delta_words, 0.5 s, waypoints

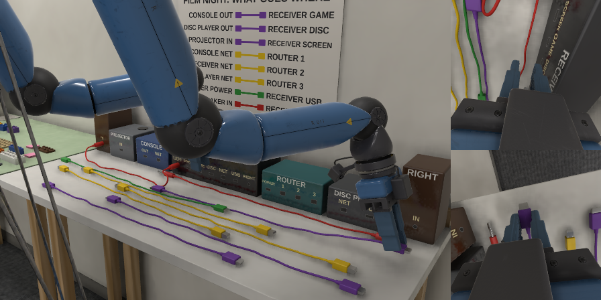R 299 379 703, 26 94 -20, -63 1 -78, 19. L -63 354 1059, 10 97 22, 59 -24 77, 22. Base. Camera 426, 0 29 96, 100 0 0

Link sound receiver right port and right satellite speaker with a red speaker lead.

R right 2 down 10 near 36 cw 2 close 19 L right 0 B500500500
